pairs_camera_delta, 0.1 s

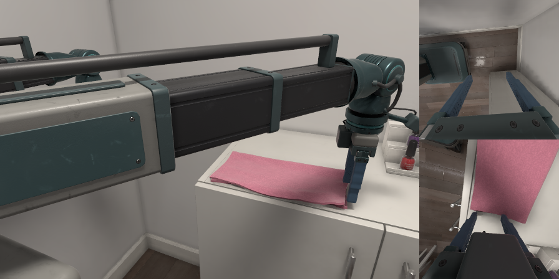R 295 99 592, 5 88 47, 29 -46 84, 56. L -308 21 810, 3 91 41, 42 -38 82, 79. Camera 1175, -3 -91 -41

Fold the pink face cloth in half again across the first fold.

R: position x=+0 y=-6 z=-3 | L: position x=+0 y=-6 z=-3
